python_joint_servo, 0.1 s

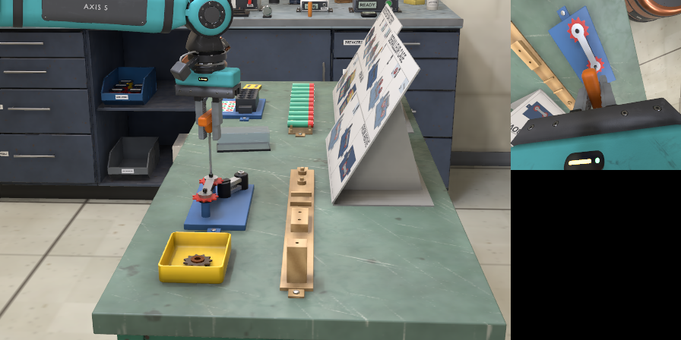R joints -21 -1 97 0 83 -55, 608 213 144, 0 0 -100, -97 23 0, 16. Camera 786 -1182 556, -6 94 -33, 100 6 -1
arm.servo_j([-0.371, -0.019, 1.699, 0.003, 1.457, -0.968])
arm.gripper.move(0.016)

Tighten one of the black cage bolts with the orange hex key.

arm.servo_j([-0.371, -0.017, 1.700, -0.003, 1.456, -0.395])
arm.gripper.move(0.000)
